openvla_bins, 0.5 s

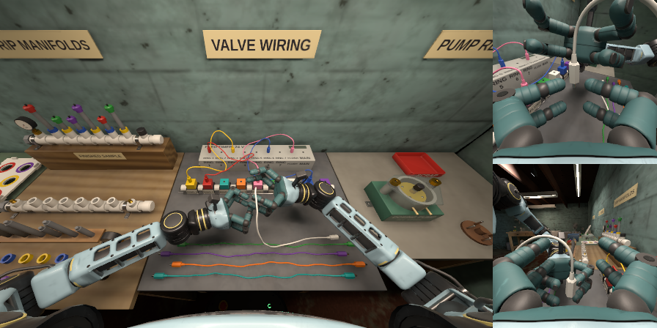R 13 66 450, -96 -14 -24, -6 -74 67, 64, tips 19 -40 123, 19 40 124, -19 40 123, -19 -40 124. L 21 122 498, 94 -21 27, 35 64 -68, 22, tips 19 19 109, 19 -19 109, -19 -19 109, -19 19 109. Base. Head 0 49. Camera 591, 0 -66 -75

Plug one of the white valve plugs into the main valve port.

128 128 128 128 128 128 147 128 128 128 128 128 128 128 128 128 128 128 128 140 124 132 127 127 126 51 128 128 128 128 128 128 128 128 128 128 128 128 128 128 128 128 128
